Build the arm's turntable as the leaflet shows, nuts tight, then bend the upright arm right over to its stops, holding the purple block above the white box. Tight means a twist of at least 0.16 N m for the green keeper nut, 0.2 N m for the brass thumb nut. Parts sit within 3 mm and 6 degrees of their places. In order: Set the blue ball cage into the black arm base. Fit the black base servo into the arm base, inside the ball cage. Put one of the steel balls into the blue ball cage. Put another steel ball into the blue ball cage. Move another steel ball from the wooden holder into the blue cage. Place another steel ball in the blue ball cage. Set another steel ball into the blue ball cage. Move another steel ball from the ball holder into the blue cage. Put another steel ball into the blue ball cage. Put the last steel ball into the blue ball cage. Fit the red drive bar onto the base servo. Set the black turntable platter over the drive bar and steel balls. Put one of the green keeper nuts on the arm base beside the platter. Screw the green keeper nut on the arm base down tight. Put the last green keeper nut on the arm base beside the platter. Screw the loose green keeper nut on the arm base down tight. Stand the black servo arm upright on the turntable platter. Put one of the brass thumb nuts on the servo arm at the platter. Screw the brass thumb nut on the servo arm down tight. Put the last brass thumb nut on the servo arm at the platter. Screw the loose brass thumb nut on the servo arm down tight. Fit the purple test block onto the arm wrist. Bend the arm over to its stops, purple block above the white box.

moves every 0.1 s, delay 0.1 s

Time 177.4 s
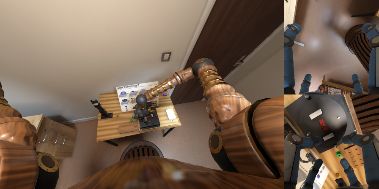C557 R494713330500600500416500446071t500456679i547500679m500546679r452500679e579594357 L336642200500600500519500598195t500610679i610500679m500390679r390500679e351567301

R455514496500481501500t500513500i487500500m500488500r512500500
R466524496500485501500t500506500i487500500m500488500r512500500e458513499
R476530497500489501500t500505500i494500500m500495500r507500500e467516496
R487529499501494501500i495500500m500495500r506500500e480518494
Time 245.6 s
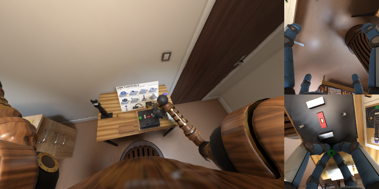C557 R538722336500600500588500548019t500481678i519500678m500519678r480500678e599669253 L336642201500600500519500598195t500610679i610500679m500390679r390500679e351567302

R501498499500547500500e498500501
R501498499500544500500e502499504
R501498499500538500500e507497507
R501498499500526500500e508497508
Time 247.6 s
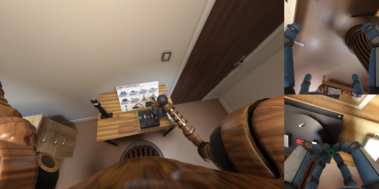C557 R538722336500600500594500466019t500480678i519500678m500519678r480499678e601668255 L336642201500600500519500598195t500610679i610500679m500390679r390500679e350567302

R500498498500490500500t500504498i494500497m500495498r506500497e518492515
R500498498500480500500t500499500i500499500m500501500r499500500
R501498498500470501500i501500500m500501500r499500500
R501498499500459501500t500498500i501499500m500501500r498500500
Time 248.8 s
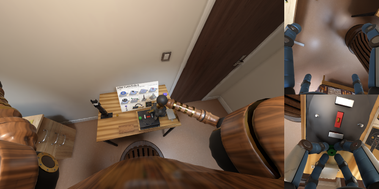C557 R538722336501600500532500595028t500476678i524499677m500524678r476499678e630643288 L335642201500600500519500598195t500610679i610500679m500390679r390500679e350567302

R501499500500447501500t500499500r499500501
R501499500500447500500
R501499500500448500500
R501499499499448501500
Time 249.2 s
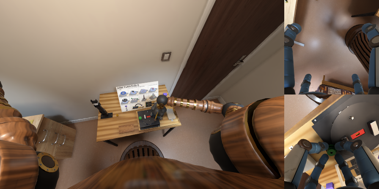C557 R538722336501600501453500588031t500475678i525500678m500525679r474500679e634627306 L335642201500600500519500598195t500610679i610500679m500390679r390500679e350567302

R501499499499447501500
R501500499500447500500e490457542
R502500499500447500500
R501499500499447500500
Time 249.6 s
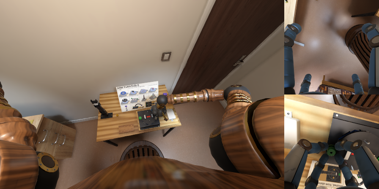C557 R538722336500600501402500517031t500475678i525500678m500525679r475500679e630604328 L335642201500600500519500598195t500610679i610500679m500390679r390500679e350567302

R501499499499447500500
R501499499500447500500
R501499499500447501500e470459533
R501499499499447500500
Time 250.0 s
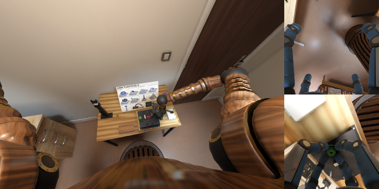C557 R538722336500600501420501440031t500475678i525500678m500525679r475500679e619586343 L335641200500600500519500598195t500610679i610500679m500390679r390500679e350567302

R501499499499448500500
R501499500500449500500
R502499500500451500500e475478515
R502499499500455500500e491492505
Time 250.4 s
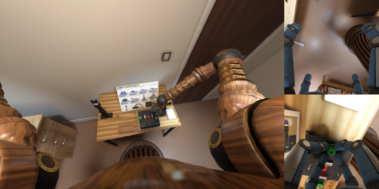C557 R538722336500600500477500403031t500475678i525500678m500525679r475500679e607575352 L336642200500600500519500598195t500610679i610500679m500390679r390500679e350567301

R502499498500461500500e498499501
R501500499500470500500e498500501
R500500499500484500500
hold
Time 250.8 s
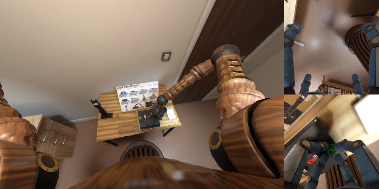C557 R538722336500600500538500408031t500475678i525500678m500525679r475500679e604573353 L336641200500600500519500598195t500610679i610500679m500390679r390500679e350567302

hold
hold
hold
hold
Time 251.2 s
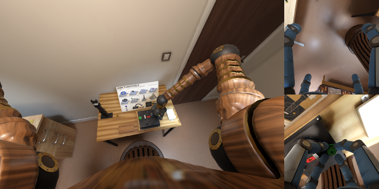C557 R538722336500600500540500408031t500475678i525500678m500525679r475500679e604573353 L336642200500600500519500598195t500610679i610500679m500390679r390500679e350567301

R502501499e503502499
Re503502499
hold
hold
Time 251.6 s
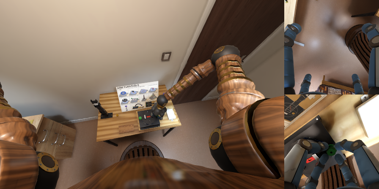C557 R538722336500600500539500408031t500475678i525500678m500525679r475500679e605574353 L336642200500600500519500598195t500610679i610500679m500390679r390500679e350567301

R501500500500502500500m500499500r502500499e503504498
R501500500500504500500t500504500i496500500m500495500r506500499e509508495
R501500499500508500500r505500500e512511493
R501500499500513500500t500504500i496500500m500495500r504500500
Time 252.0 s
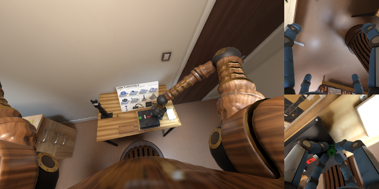C557 R539722336500600500535500406027t500477679i524500679m500523679r478500679e608575352 L336642200500600500519500598195t500610679i610500679m500390679r390500679e350567301

R501500499500521501500t500501500i498500499m500497499r502500499
R501500499500530500500t500505498i492500496m500492496r508500496
R501500499500540500500t500509495i486500493m499486492r514500492
R501500499500548500500t500511494i484500492m499484491r517499491
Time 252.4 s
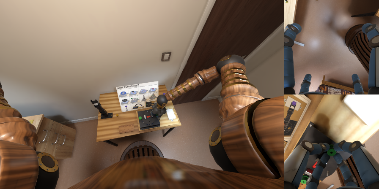C557 R538722336500600499498499400021t500479678i521500678m501520678r480500678e615582346 L336642200500600500519500598195t500610679i610500679m500390679r390500679e350567302

R501499499501552500500i485500492
R501499499501553500500
R501499499500553500500
R501499499500552500500
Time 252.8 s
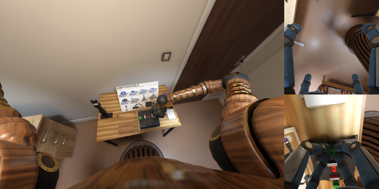C557 R538722336500600500427500431019t500480678i520500678m500519678r481500678e628598333 L335642200500600500519500598195t500610679i610500679m500390679r390500679e350567301

R501499499500552500500
R501499499501553500500
R501499499501553500500
R501499499500552500500
